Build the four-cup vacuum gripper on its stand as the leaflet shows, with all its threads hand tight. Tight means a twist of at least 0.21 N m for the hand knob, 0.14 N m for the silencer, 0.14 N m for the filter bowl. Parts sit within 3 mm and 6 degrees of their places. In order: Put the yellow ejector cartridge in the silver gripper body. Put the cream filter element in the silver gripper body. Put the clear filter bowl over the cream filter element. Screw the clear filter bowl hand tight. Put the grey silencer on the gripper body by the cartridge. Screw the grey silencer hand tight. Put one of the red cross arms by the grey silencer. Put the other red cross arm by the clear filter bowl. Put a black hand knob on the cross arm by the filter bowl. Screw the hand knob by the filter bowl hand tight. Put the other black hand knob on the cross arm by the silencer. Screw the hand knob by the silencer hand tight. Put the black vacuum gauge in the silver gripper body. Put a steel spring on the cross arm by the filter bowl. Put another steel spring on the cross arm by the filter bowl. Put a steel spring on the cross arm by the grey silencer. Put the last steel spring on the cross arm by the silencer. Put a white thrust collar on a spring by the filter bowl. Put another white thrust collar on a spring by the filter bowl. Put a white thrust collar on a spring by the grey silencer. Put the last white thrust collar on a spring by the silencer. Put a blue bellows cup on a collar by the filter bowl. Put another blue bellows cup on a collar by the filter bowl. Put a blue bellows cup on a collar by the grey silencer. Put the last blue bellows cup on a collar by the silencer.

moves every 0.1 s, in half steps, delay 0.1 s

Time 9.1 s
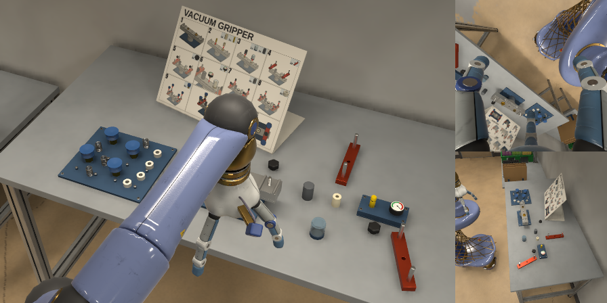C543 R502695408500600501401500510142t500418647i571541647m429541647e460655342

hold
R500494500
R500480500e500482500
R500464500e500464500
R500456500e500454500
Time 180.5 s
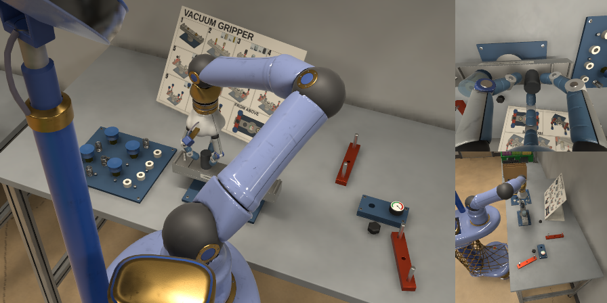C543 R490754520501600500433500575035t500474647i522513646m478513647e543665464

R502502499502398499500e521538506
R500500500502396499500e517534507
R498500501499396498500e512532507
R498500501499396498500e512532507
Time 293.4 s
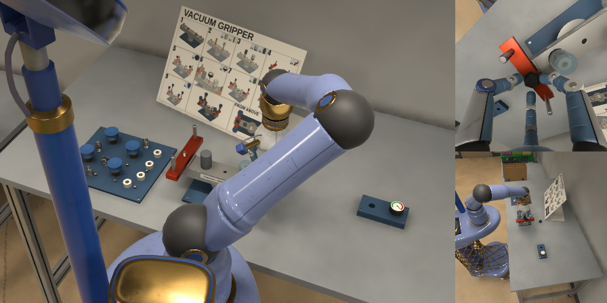C543 R530752504500600500482500598032t500476646i521513647m479512647e549654432

R498500501499390498500
R500500500500390500500
R502500499500392500500
R500500500500390500500
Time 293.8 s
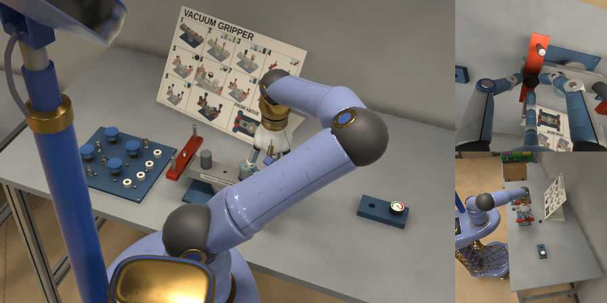C543 R529752504501600501416500555032t500476646i521513647m479512647e556662431

R498502501500388500500e527544500
R500502500499390498500e525544501
R500500500499392498500e521540500
R498500501500390500500e517538501
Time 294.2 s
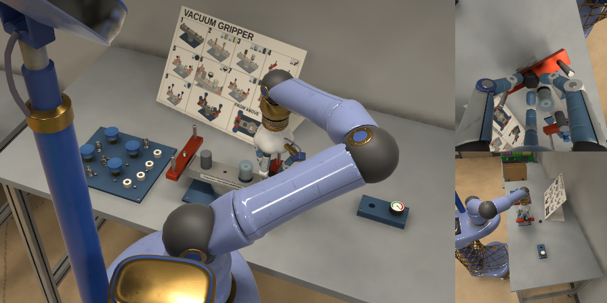C543 R528752504500600501402501478032t500476646i521513647m479512647e561671430

R498500501500390500500e515536502
R500500500500390500500e504512501
R500500500500392500500e502504501
R500500500500402500500e506514500
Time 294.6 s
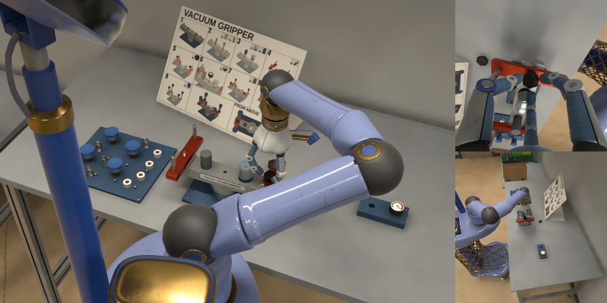C543 R527752503499600501449501414032t500476646i521513647m479512647e564677430

R502500499500414500500e509524502
R501504502500438500500e507522502
R500508500500462500500
R500514500
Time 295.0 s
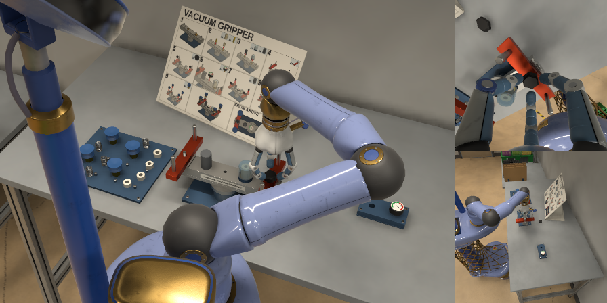C543 R527752502499600500508500400032t500476646i521513647m479512647e565681431

R500514500500496500500e499492502
R498510501e496488501
hold
hold
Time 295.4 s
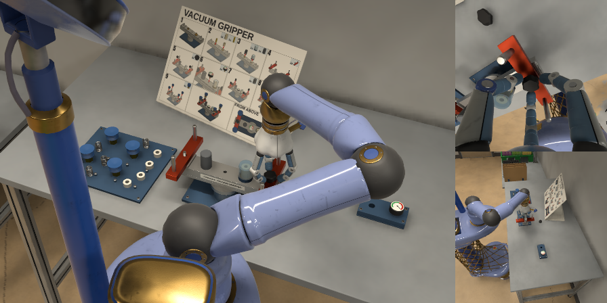C543 R527755502499600500515500401032t500476646i521513647m479512647e565680431

Rt500502500i498498500m502499500
Rt500504500i496497500m504498500
Rt500504500i496497500
Rt500504500i496497500m504497500
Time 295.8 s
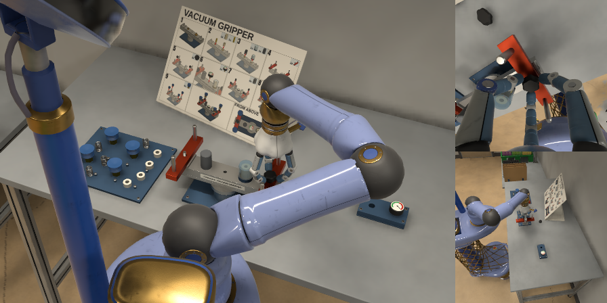C543 R527755502499600500515500401029t500478646i520511647m480511647e565680431

Rt500499500i495497500m505497500
Rt500503499i495497498m505497498
Rt500513494i484491491m516491491
Rt500521489i475486483m525486483
Rt500523488i472485480m528484480
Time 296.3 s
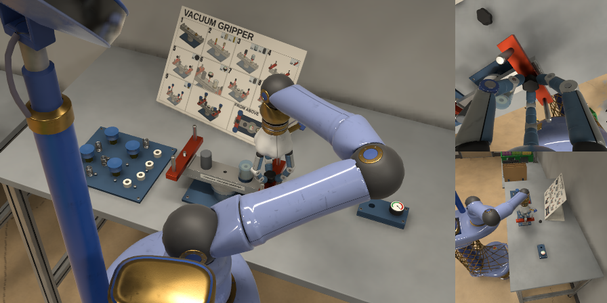C543 R527755502499600500515500401022t500480646i516509647m483509647e565680431

hold
hold
hold
R500498500500514500500
R500498500500530500500
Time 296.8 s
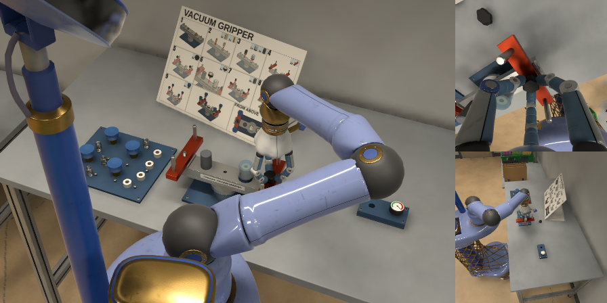C543 R527755502499600500514500401020t500481646i516509646m484509646e565680431

R500498500500550500500
R500498500500564500500
R500498500500570500500e491478498
R500498500500570500500e492480500
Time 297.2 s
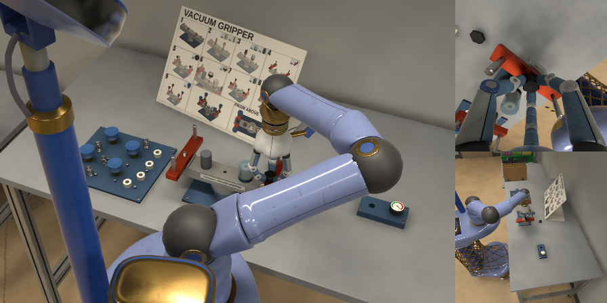C543 R527755502499600501475500403020t500482646i515509646m484510646e564677431

R500498500500572500500e490478501
R500498500499572498500e488476502
R500498500500572500500
R500498500500570500500
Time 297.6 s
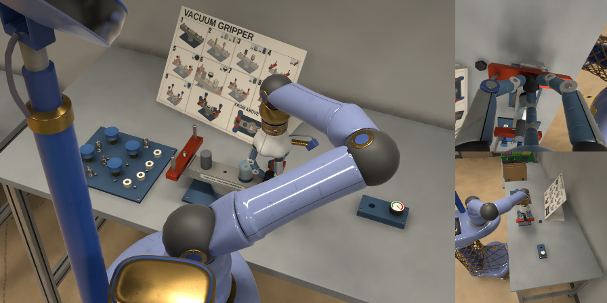C543 R527755503500600501430501428020t500482646i516509646m484510646e562672431

R500498500500570500500
R500498500500572500500
R502498499500572500500
R502498499500572500500
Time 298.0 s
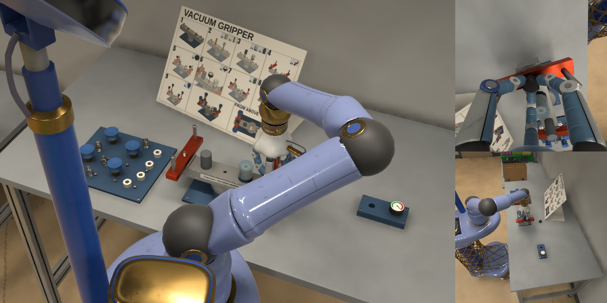C543 R527755504500600501404500473020t500482645i516509646m484510646e559667432

R502498499500572500500e486478502
R502498499500570500500
R502498499500572500500
R502498499500572500500t500520489i473484480m526482480
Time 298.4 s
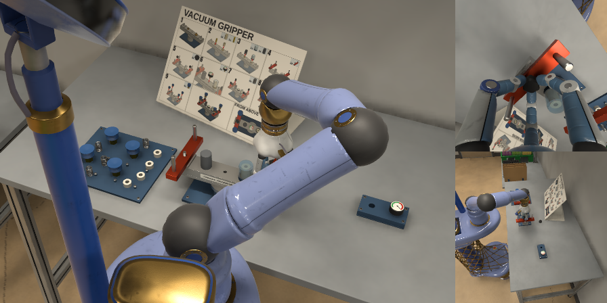C543 R528755504500600501403500524020t500482645i516509646m484510646e555662432

R501498498500572500500
R501498498500572500500
R501498498500570500500
R502498499500570500500
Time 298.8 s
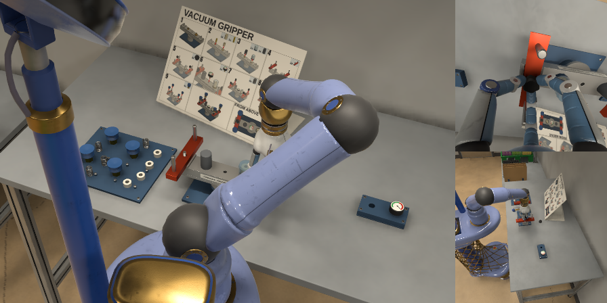C543 R529755504501600501429500570020t500482645i515509646m484509646e551656433

R501498498498570501500
R501498498498572501500
R501498498500572500500
R501498498500570500500
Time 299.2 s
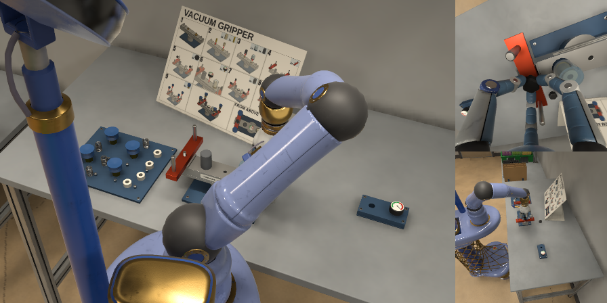C543 R529755504501600500473500596020t500482645i516509646m484509646e546651435

R501498498500556500500
R501500498500542500500
R501498498500532500500
R501498498498526501500
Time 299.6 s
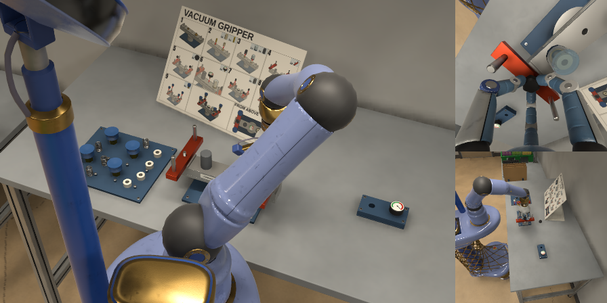C543 R530755504501600500511500599020t500482645i516509646m484509646e541647436

R501500498498524501500
R501500498500524500500
R501498498500522500500
R501498496499522498500
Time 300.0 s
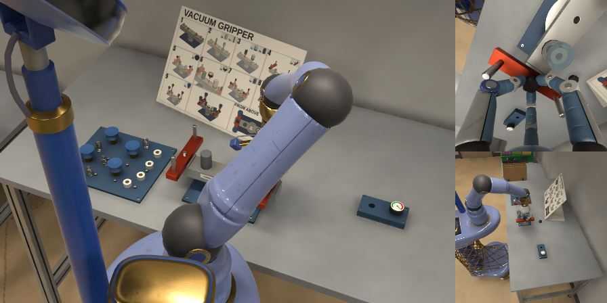C543 R530755503500600500529500596020t500482645i516509646m484509646e539646437

R501498496499522498500
R501498496500524500500
R501498498498524501500
R501498498498522501500
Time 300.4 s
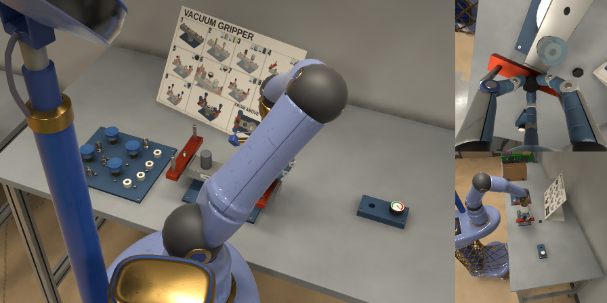C543 R530755503500600500545500589020t500482645i516509646m485509646e537644438

R501498498500522500500
R501498496500522500500
R501498496500524500500
R501498498500524500500
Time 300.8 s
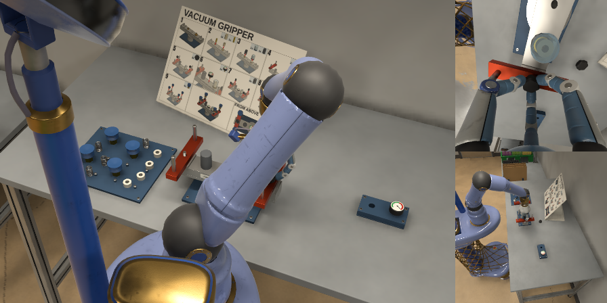C543 R530755503500600499560500580020t500482646i516509646m485509646e535643438

R501498498500522500500
R501498498498522501500
R501498498498522501500
R501498498500524500500
